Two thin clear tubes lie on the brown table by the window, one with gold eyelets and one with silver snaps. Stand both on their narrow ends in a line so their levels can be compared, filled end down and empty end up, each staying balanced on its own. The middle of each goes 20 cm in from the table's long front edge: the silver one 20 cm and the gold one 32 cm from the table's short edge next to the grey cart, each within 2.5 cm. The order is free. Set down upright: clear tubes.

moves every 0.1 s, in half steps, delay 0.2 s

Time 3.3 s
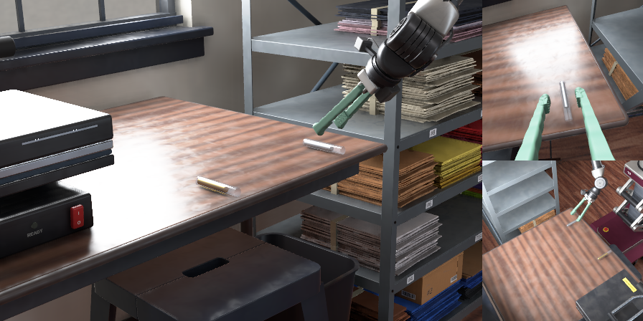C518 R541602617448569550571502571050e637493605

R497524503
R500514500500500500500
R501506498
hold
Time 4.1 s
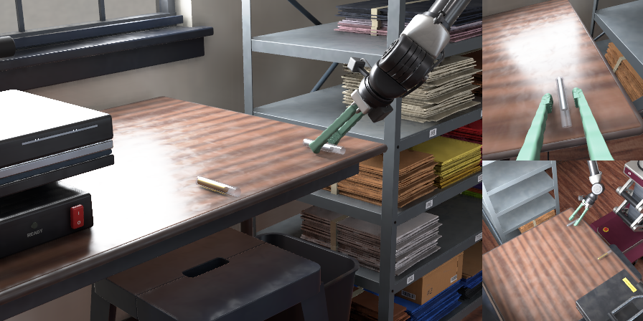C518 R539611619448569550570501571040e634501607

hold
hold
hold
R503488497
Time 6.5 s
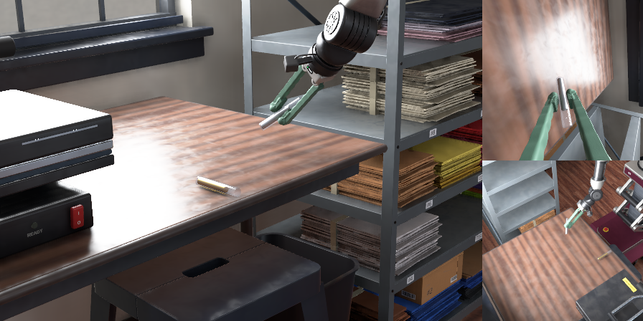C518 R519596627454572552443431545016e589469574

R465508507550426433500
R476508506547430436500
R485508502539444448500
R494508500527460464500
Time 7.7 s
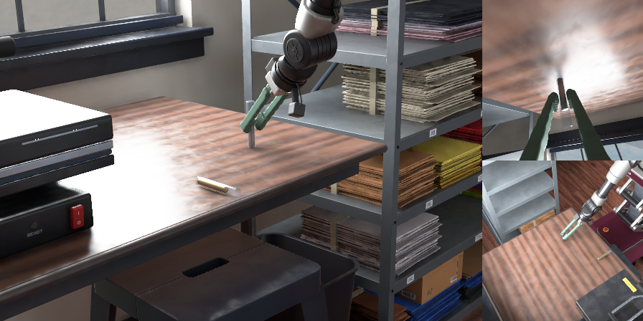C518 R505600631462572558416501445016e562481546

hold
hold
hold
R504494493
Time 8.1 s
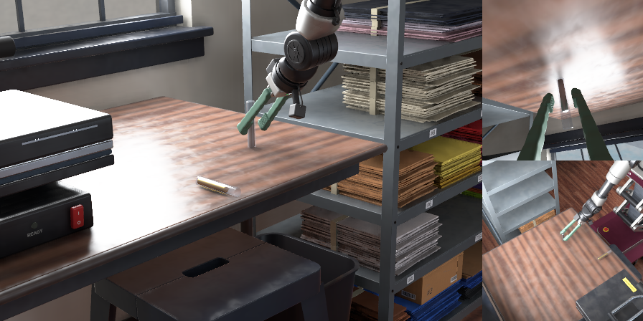C518 R505601631462572558416501445048e562482547

R508490486
R513482468500502500500
R515474446497504503500
R511470430489518516500
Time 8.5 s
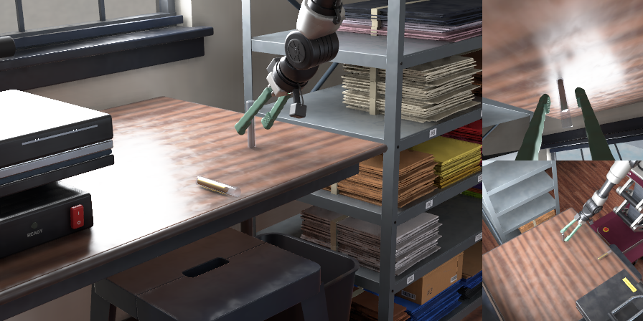C518 R506600630462572558416501445050e562480546

R506474425476542535500
R499482421463560550500
R493486421456568561500
R488490422455572565500
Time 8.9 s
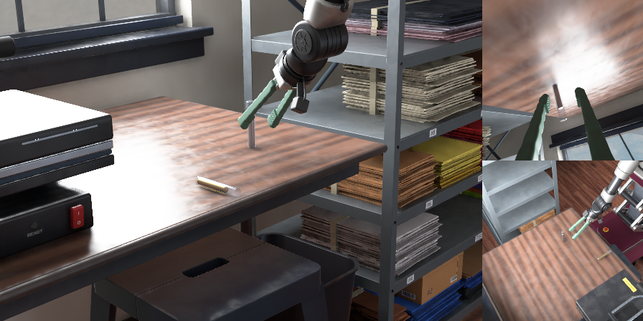C518 R508595616462572558410484460050e564472539

R483494419453574564500
R480498416452574563500
R479500418452572563500
R478504421452572563500
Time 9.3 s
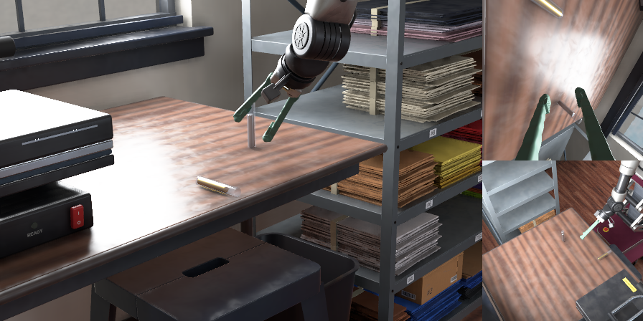C518 R506594597458572555424439521050e568466541

R474508422450572561500
R471512424448572560500
R470514428450572561500
R472518436450574561500
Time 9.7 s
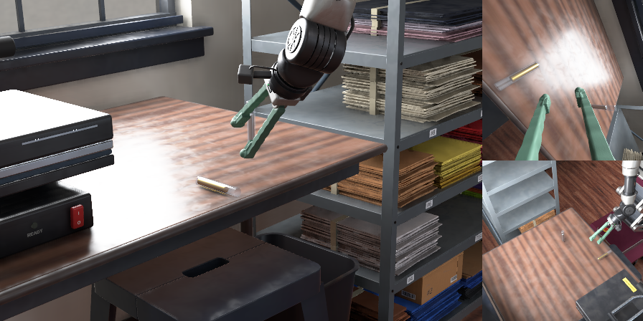C518 R499596578454571553485435574050e569468546

R475518448448574560500
R483514464454564554500
R489508478467544539500
R495504486479526523500
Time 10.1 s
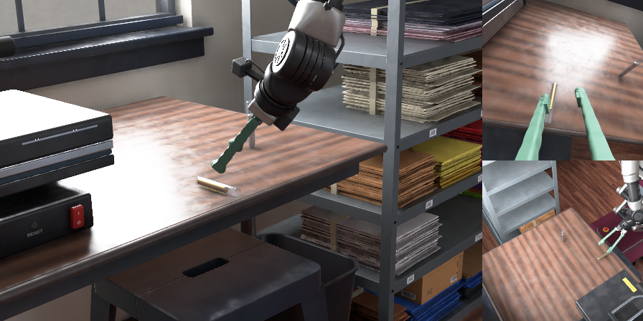C518 R491599563452570553553476581050e566478552

hold
R502500499499502502500
hold
hold
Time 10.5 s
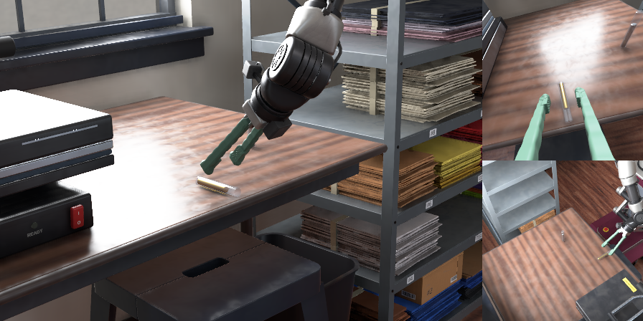C518 R489600560450569552573501568050e566482555

R498518501500498500500
R493536504500496500500
R492542506500494500500
R495532505499494502490
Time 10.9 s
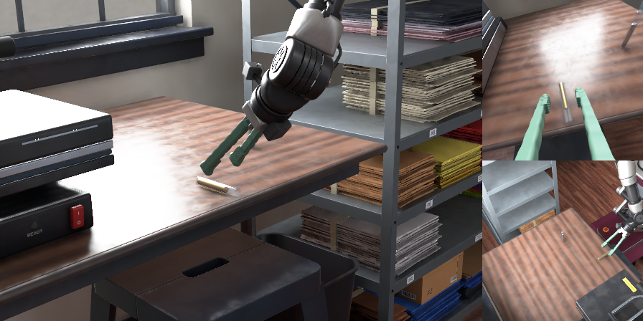C518 R488602560450569552573501569050e566483555

R499520504
R500514500
hold
R503500497
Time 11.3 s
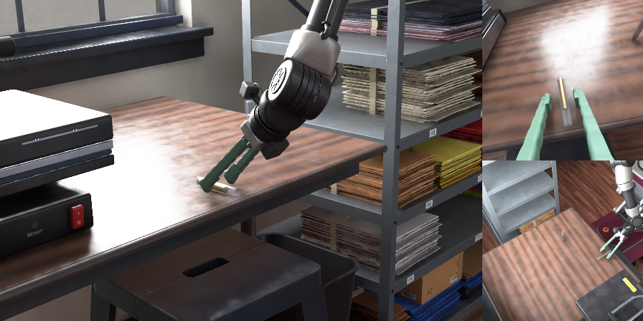C518 R487610562448569550570501571040e564490557

R505498497500500500468
hold
hold
hold
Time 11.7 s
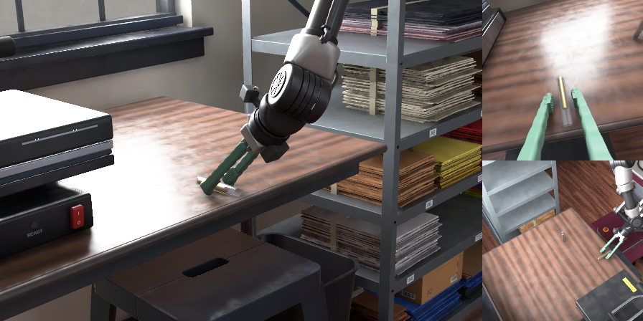C518 R487611562448569550570502571026e564491557

R502496499
R502480499
R502458501
R500440508
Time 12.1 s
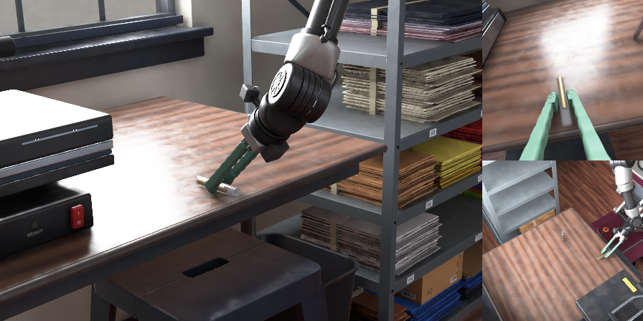C518 R487610562448569550570502571016e564491557

R498434514
R499458510
R501484502
hold
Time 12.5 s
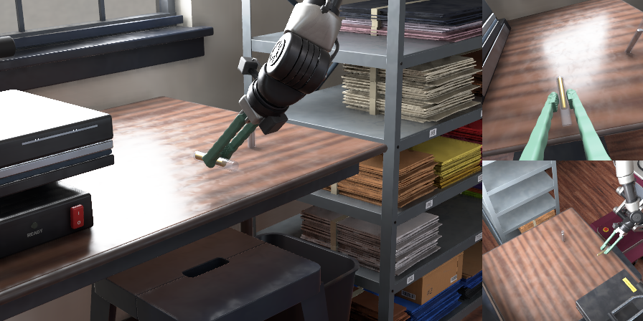C518 R486598564448569550570502571016e568481557

hold
R502496509514482487500
R500494523529464471500
R500490537541446455500
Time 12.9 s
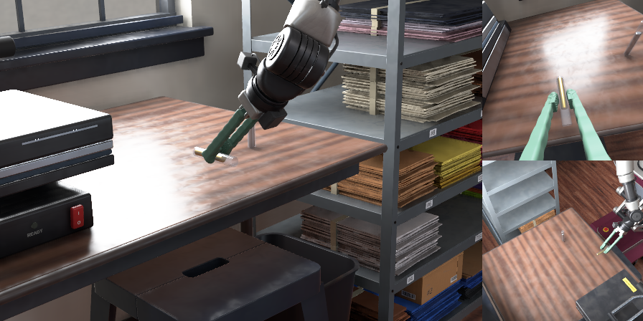C518 R486598564448569550569500572016e568480557

R499488549550432445500
R497490557554426440500
R494490559557424437500
R494492559557424437500
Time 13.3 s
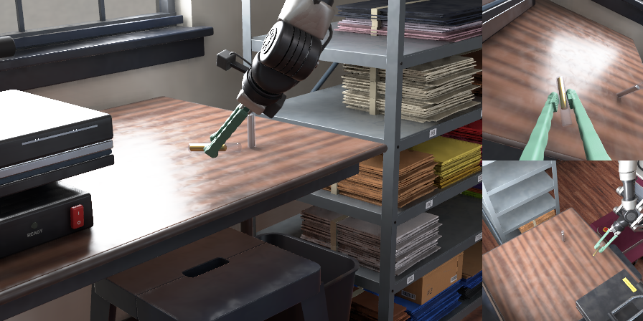C518 R487597575450570551524455586016e568475551

R498492560555424436500
R502496561553424436500
R503498557551424435500
R503504557551424433500
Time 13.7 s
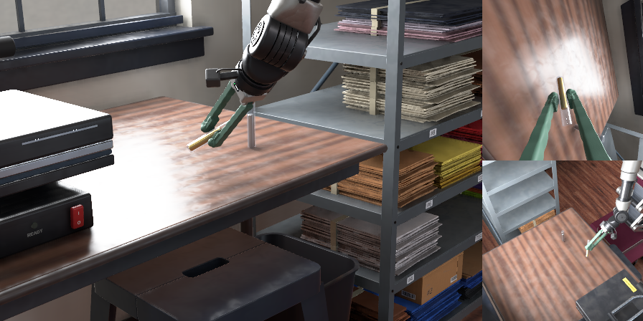C518 R486595590455572552451431552016e565473543

R504506555551426433500e456558450
R506510547550424431500e452568439
R509510536547428434500e453576435
R510508525537442448500e458576441
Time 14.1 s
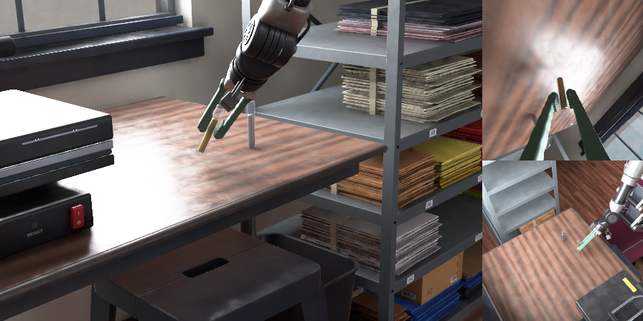C518 R486595604460573555409460487016e559477534

R511506513526460466500e467570456
R514514504515480481500e477558479
R516524500506494493500e483554502
R514522502e485548508
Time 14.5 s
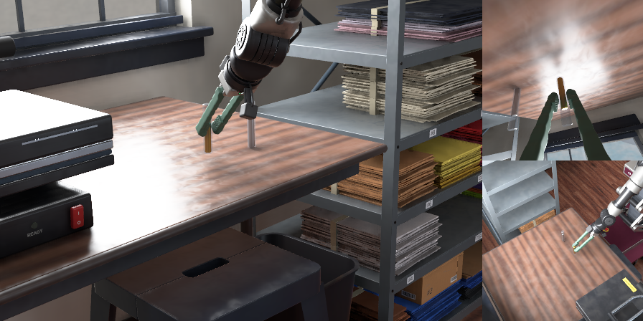C518 R484596609463573558415500447016e554484522

R517520498e487544509
R515508500e489540503
Re488540499
hold
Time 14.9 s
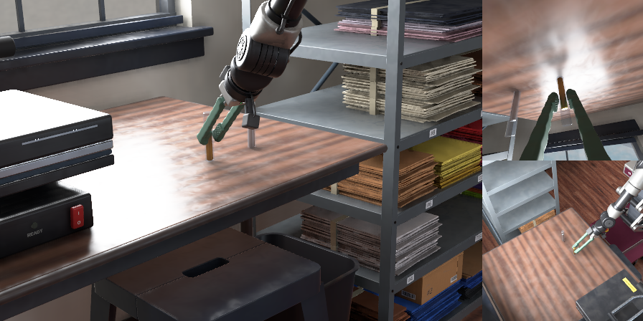C518 R484599610464572559416502446016e553487524

hold
R513504499500500500534
hold
hold
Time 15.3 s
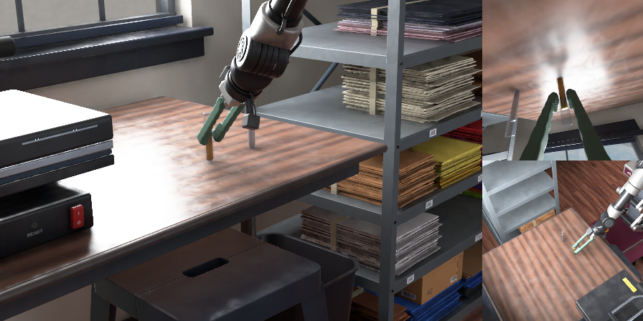C518 R484599609464572559416502446017e553487524

hold
R518494495
R524486482
R535466464500500500540
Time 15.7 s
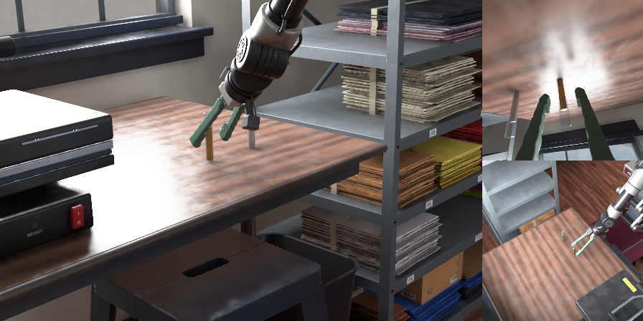C518 R484600609463572559416502446050e553487525

R546444446500500500540
R555428436499500502540
R556422432498502499519
R550430439499502498500
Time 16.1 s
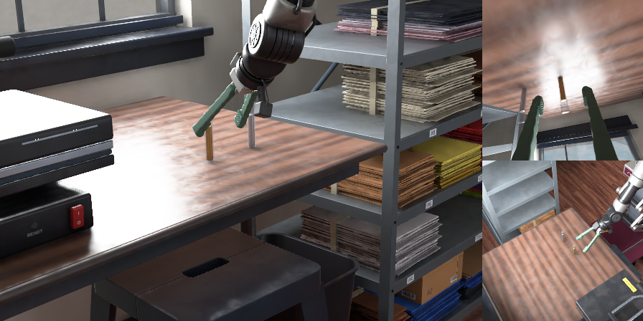C518 R490590600462572559417501445091e557476523

R536446452
R526470474
R513488491
hold
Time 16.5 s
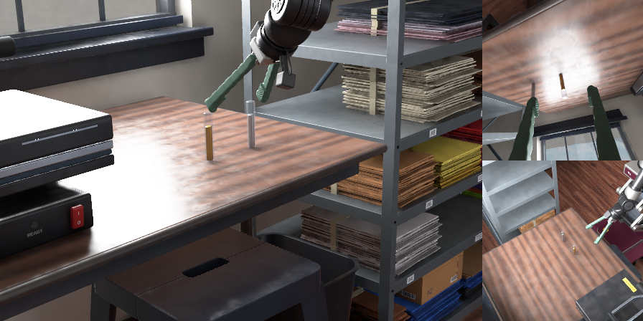C518 R498576588462572558417501445096e566459514

hold
hold
hold
hold
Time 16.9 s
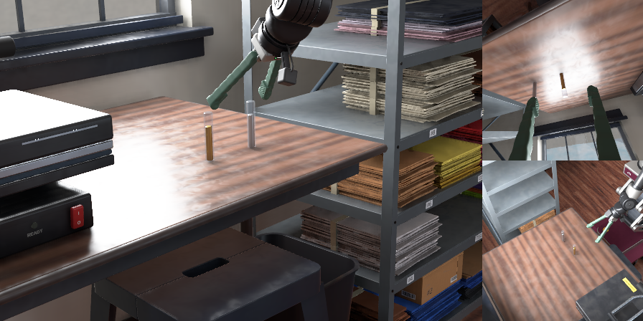C518 R499576588463572558416501445096e567458511

R506500500
hold
R506500500
hold
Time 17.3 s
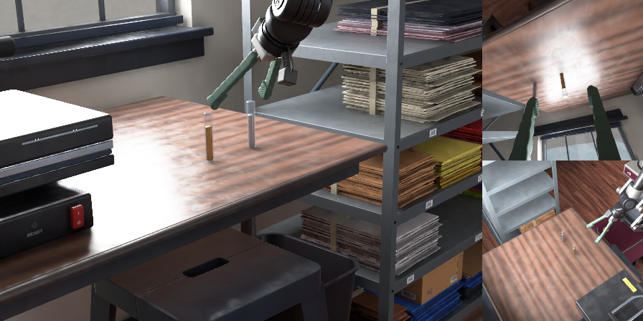C518 R499576588463572558416501445096e567458511

hold
hold
hold
hold
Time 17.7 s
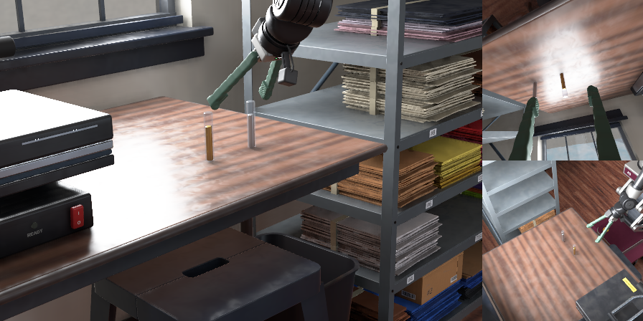C518 R499576588463572558416501445096e567458511

done
